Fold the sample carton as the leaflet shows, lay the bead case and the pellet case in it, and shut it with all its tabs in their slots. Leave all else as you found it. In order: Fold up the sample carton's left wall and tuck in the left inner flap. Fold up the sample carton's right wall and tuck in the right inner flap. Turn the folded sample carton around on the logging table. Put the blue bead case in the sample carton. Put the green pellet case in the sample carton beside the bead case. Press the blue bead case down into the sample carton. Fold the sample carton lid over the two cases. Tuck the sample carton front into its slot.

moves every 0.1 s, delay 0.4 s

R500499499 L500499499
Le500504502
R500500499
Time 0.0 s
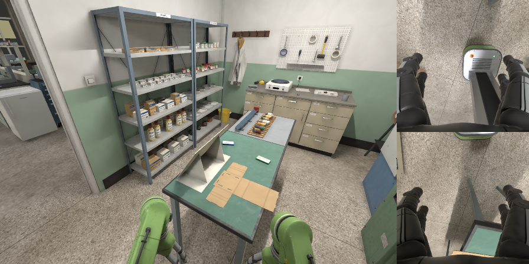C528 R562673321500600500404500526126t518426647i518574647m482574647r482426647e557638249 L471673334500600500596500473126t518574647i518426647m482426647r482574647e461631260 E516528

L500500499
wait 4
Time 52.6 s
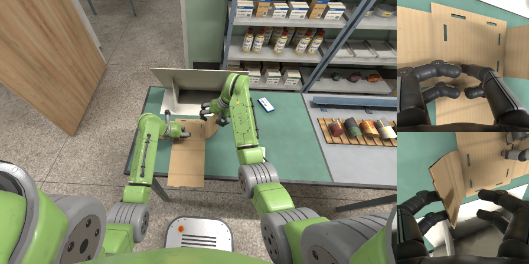C558 R517665371471595513405470510046t519468631i518530630m482530630r482469630e547629290 L483683361537585537593462495000t500500647i518489608m482489608r482511608e456636261 E504558

hold
hold
hold
Lt500500501
hold
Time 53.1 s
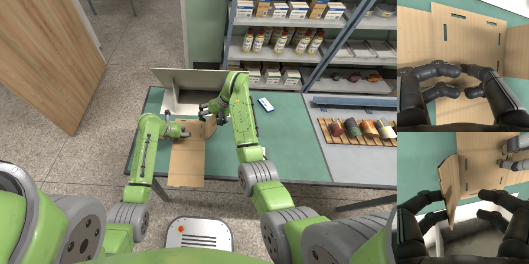C558 R516664370470595512405469504045t519470631i518530630m482530630r482469630e547628290 L483683361537585537592462495000t500500647i518489608m482489608r482511608e456636261 E504558

hold
Rt500499501i500502502m500502502r500499502
Rt500492507i500510509m500510509r500491509
Rt500477515i500525516m500525516r500475516
Rt500468515i500536514m500536514r500464514
Rt500467508i500532507m500532507r500467507
hold
Rt500489499i500508500m500508500
Ri500503500m500503500r500498500
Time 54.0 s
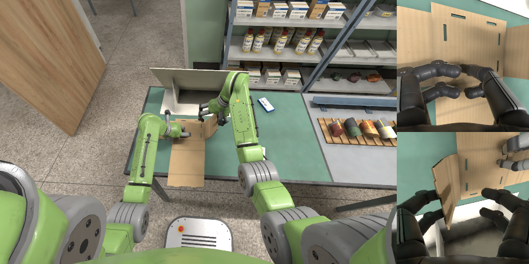C558 R516664370470595512405469504077t519454643i518547643m482547643r482453643e547628290 L483683361537585537592462495000t500500647i518489608m482489608r482511608e456636261 E504558

hold
R502499499t500507500i500495500m500495500r500505500
R506498499499499501500t500506500
R510497499t500510500i500491500m500491500r500509500 Lt500501500
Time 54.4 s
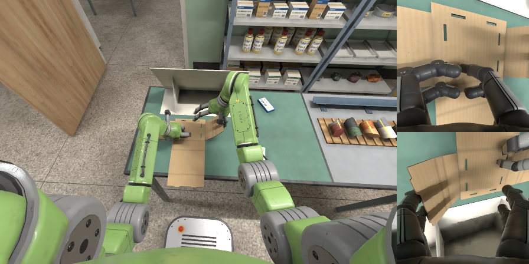C558 R516664370470595512405469504126t519427647i518574647m482574647r482426647e547628290 L483683361537585537592462495000t500500647i518489608m482489608r482511608e456636261 E504558

R512496499499499501500t500508500i500492500m500492500r500508500
R512496499498499501500t500509502i500484503m500484503r500516503
R511496499498499501500t500520502i500467502m500467502r500534502 L500509497
R511496498498499501500t500531500i500453497m500453497r500548497
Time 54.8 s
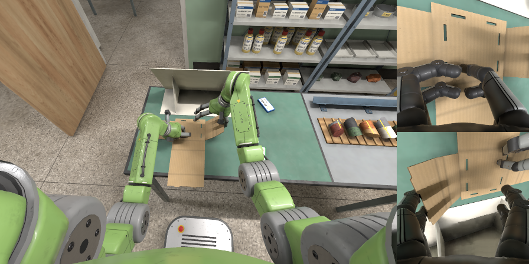C558 R518664370469594510405468504121t519432647i518569647m482569647r482431647e548628290 L483683361537585537592462495000t500500647i518489608m482489608r482511608e456636261 E504558

R511497498498499501500i500460495m500460495r500540495 Lt500500501
R511496499498499501500t500519496i500471490m500472490r500529490
R512495499498499501500t500518493i500483491m500483491r500518491
R512496498498498501500t500511496i500496497m500496497r500506496
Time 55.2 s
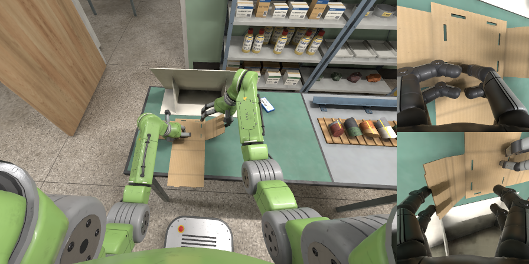C558 R522662369467594508406467503081t519449649i518545650m482545650r482454649e550627291 L483683361537585537592462496000t500500646i518489608m482489608r482511608e456636261 E504558

R511496498498498502500t500496502i500519506m500519506r500480506 Lt500499501
R511496498t500497504i500515507m500514507r500486507
R511497499499499501500t500497502i500507504m500506504r500493504
R509497499498499501500t500500501i500501501m500501501r500500501 L500510497
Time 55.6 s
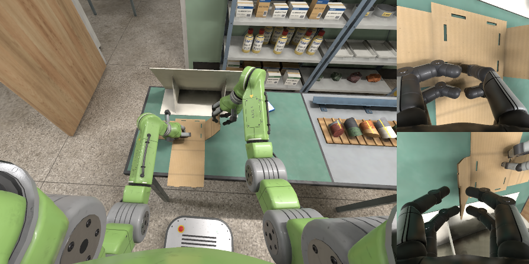C558 R527661368465594505406465503015t519478644i518508640m482509640r482491640e552625292 L483683361537585537592462495000t500500646i518489608m482489608r482511608e456636261 E504558

R507497500t500505500i500497500m500496500r500504500
R504500500i500497501m500497501r500504501
R500503500499500500500t500505500
R497503500t500505500i500496500m500496500r500504500
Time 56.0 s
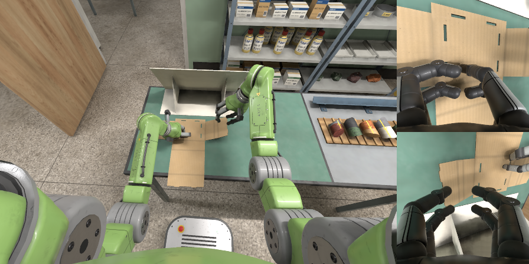C558 R532659368463593502407463501030t519476646i518521646m482521646r482478646e555624293 L483683361537585537592462495000t500499647i518489608m482489608r482511608e456636261 E504558

Rt500505500i500495500m500495500r500505500 Lt501501500
Rt500505500i500495500m500495500r500506500
Rt500505500i500495500m500495500r500505500
Rt500505500i500495500m500495500r500506500
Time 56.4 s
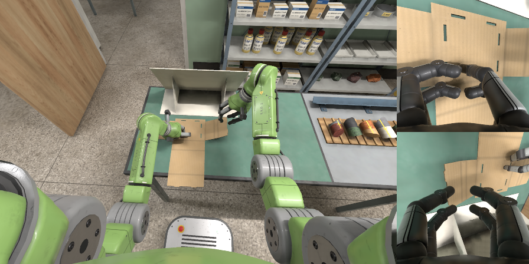C558 R533659368463593500407463502023t519480647i518519647m482518647r482482647e555623294 L483683361537585537592462495000t500499647i518489608m482489608r482511608e456636261 E504558

Rt500505500i500495500m500495500r500506500
Rt500505500i500495500m500495500r500505500
Rt500505500i500495500m500495500r500506500
Rt500505500i500495500m500495500
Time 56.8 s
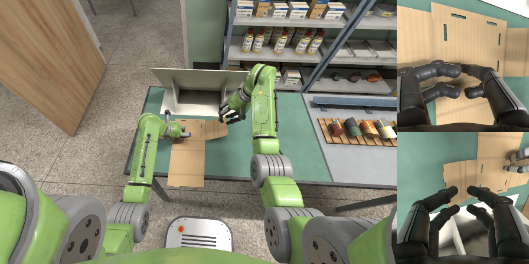C558 R533659368463593500407463502011t519487647i518513647m482513647r482488647e555623294 L483683361537585537592462495000t500500646i518489608m482489608r482511608e456636261 E504558

R501502500500500502500t500504498i500493497m500493497r500507497
R505505500500500504500t500513494i500481491m500481490r500520490 Lt500499501
R509507500501500506500t500522487i500469480m500468480r500532479
R510509499501500507500t500527483i500463473m500462473r500538472
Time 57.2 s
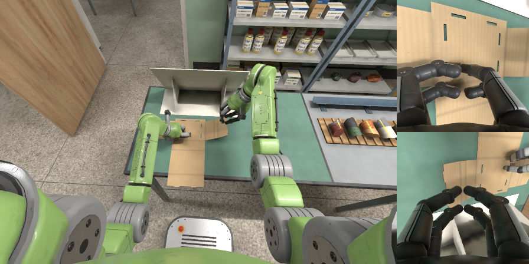C558 R533660368463593500407463502000t519493647i518508647m482508647r482493647e555623294 L483683361537585537592462496000t500500646i518489608m482489608r482511608e456636261 E504558

R510509499500500508500
R510509499500500508500
R510509499500500507500
R509509499501500507500
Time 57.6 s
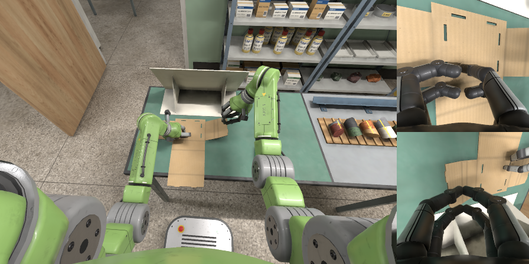C558 R535662368457590501410457501000t519495646i518505646m482505646r482496646e558625293 L483683361537585537592462495000t500500647i518489608m482489608r482511608e456636261 E504558

R507509500501500506500
R503510500500500505500
R500509500500500504500
R498507500500500503500
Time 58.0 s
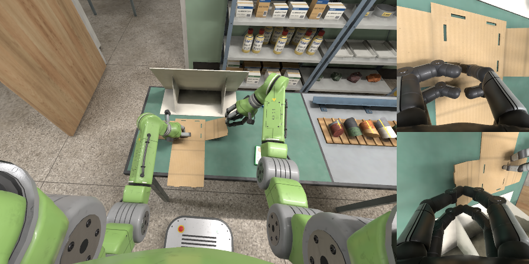C558 R539665368447585501415447501000t519496646i518505646m482505646r482496646e562627292 L483683361537585537592462495000t500499647i518489608m482489608r482511608e456636261 E504558

R498504500500500502500
R499501499
Lt500501500
hold
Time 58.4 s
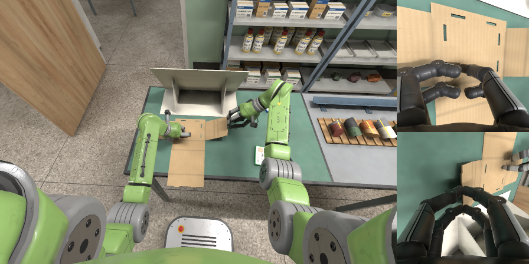C558 R540669368441581501419441501000t519496646i518505646m482505646r482496646e563631292 L483683361537585537592462495000t500499647i518489608m482489608r482511608e456636261 E504558

hold
hold
hold
R499500500
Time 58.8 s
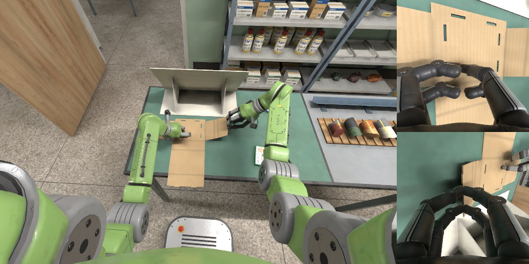C558 R540670368440580501420440501000t519496646i518505646m482505646r482496646e563632292 L483683361537585537592462495000t500500646i518489608m482489608r482511608e456636261 E504558

hold
Lt501500501
hold
Lt501499501
hold
R499501500500500498500 Lt500499501
R498501500500500496500
R497501500500500495500
R497501500500500494500
R497501500500500494500
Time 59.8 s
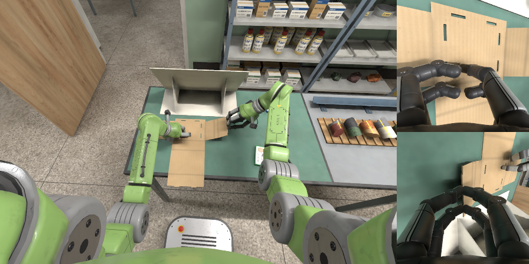C558 R540670368441581501419441501000t519496646i518505646m482505646r482496646e563632292 L483683361537585537593462495000t500500647i518489608m482489608r482511608e456636261 E504558

R498501500500500495500
R499501500500500497500
Rt499523485i500466476m500465476r500536475
Rt499521487i500468479m500468479r500533478
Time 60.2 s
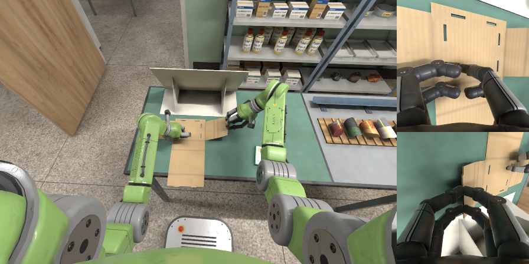C558 R539671368448585501415448501000t519496646i518505646m482505646r482496646e561632292 L483683361537585537592462495000t500499647i518489608m482489608r482511608e456636261 E504558

Rt500517490i500473484m500473484r500528483 Lt500501500
Rt500513494i500479489m500479489r500522488
R499500500t500509496i500485493m500485493r500516492
Rt500505498i500491496m500491496r500510496
Rt500505498i500492497m500491496
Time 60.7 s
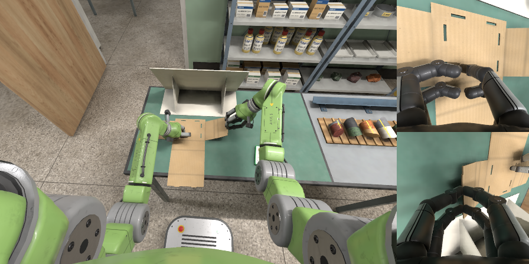C558 R539671368450586501414450501000t519495646i518506646m482505646r482495647e560632292 L483683361537585537592462495000t500500646i518489608m482489608r482511608e456636261 E504558

Rr500510496
Ri500491496
R498500500
hold
R499500500
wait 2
Lt501500501
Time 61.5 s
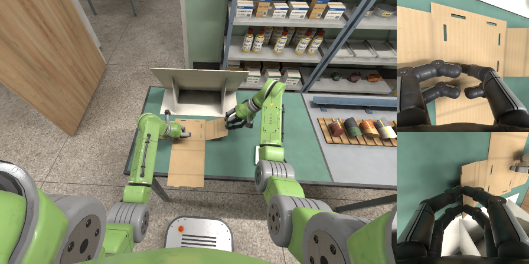C558 R539671368450586501414450501000t519494647i518506647m482506647r482495647e560632292 L482683361537585537593462496000t500500646i518489608m482489608r482511608e456636261 E504558

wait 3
R498499500499500499500
R497497500
R496496500500500499500 Lt500500501
R495495500500500498500
R494494500
R494493500500500498500 Lt500500501
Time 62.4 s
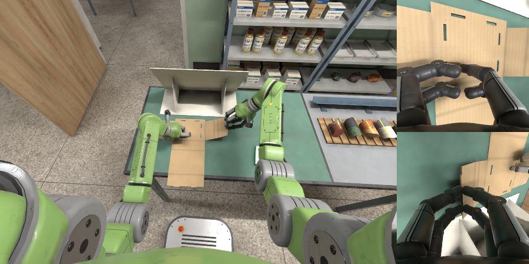C558 R538670368451587500413451502000t519494647i518506647m482506647r482495647e560632293 L482683361537585537593462495000t501500646i518489608m482489608r482511608e456636261 E504558

R493493500500499498500r500511495
R492492500500499498500t500507497i500489495m500489495r500512494
R491492500500500498500t500508496i500488494m500487494r500514493
R491492500500500497500t500509496i500486494m500486494r500515493
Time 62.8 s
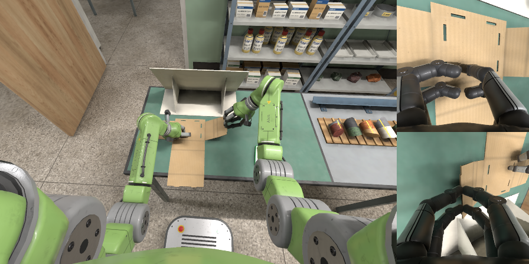C558 R537668368453588501412453502000t519494647i518506647m482506647r482495647e559631293 L482683361537585537593462495000t500499647i518489608m482489608r482511608e456636261 E504558

R491492500499500497500t500510495i500485493m500485493r500516492
R491493500499500498500i500484492m500483492r500517491
R492493500500500498500t500511494i500483491m500482491r500518491 Lt500501501
R493494500500499498500t500512494i500482491m500481490r500520490
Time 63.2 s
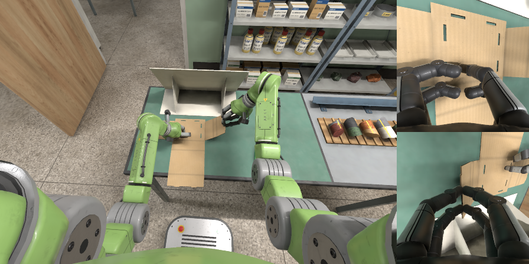C558 R534664368456590501410456501000t519495646i518506646m482506647r482495647e557631294 L482683361537585537593462495000t500499647i518489608m482489608r482511608e456636261 E504558

Rt500513493i500481490m500480489r500521489
Rt500514493i500479489m500479488r500522488
Rt500514492i500478488m500478487r500523487
Rt500515492i500477487m500477487r500524486 Lt501501500
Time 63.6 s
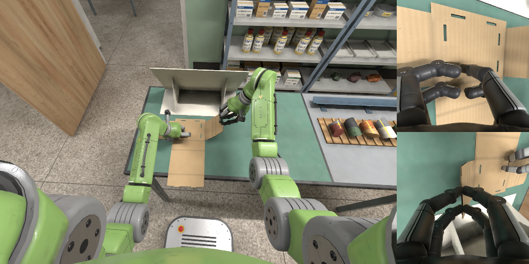C558 R531661368459591501409459501000t519495646i518506646m482506647r482495647e555629294 L483683361537585537593462495000t500499647i518489608m482489608r482511608e456636261 E504558

Rt500516491i500476486m500476486r500525485
Rt500517491i500475485m500475485r500527484
Rt500518490i500474484m500474484r500528483
Ri500473483m500472483r500529482
R497498500500500499500t499519489i500472482m500471482r500530481
R491495500500500496500t499520488i500471481m500470481r500531480 Lt500500501
